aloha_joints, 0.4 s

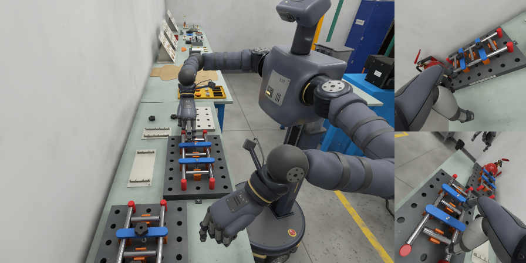R joints 82 34 -80 104 88 -60 -6, 491 -4 987, 0 0 -100, 26 97 0, 91, tips 15 -5 124, 24 99 125, 6 102 125, -10 40 66, -21 39 60. L joints 69 79 -58 96 77 -66 17, 552 468 1031, 0 0 -100, -100 0 0, 54, tips 15 0 124, 15 -94 126, 6 -43 74, -10 -40 66, -22 -39 59. Torso joints 685. Base. Camera 698 717 1504, -25 -78 -57, -95 30 1
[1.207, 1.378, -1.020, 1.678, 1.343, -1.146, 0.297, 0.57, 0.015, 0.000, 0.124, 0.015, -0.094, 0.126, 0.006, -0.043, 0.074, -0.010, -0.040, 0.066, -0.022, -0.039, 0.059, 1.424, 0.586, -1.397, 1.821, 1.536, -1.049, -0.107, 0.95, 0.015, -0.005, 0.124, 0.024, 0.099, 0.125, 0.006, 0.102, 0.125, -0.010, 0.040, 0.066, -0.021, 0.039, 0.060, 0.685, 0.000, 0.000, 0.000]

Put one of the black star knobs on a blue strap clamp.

[1.207, 1.378, -1.020, 1.678, 1.343, -1.146, 0.297, 0.56, 0.015, 0.000, 0.124, 0.015, -0.095, 0.126, 0.006, -0.044, 0.074, -0.010, -0.040, 0.066, -0.021, -0.039, 0.059, 1.379, 0.775, -1.332, 1.772, 1.637, -1.078, -0.310, 0.54, 0.015, 0.017, 0.124, 0.024, 0.079, 0.125, 0.006, 0.082, 0.125, -0.010, 0.040, 0.066, -0.021, 0.039, 0.060, 0.685, 0.000, 0.000, 0.000]
